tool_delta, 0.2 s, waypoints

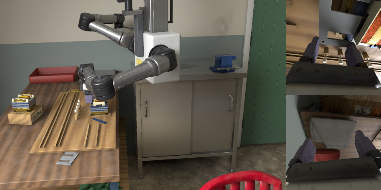R -191 421 2354, 0 100 0, 35 0 -94, 94. L -323 626 1654, 0 100 0, 7 0 -100, 63. Base. Camera 703, -1 35 94, 100 2 0

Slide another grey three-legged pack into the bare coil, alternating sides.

L503503502500500500490 B500500500
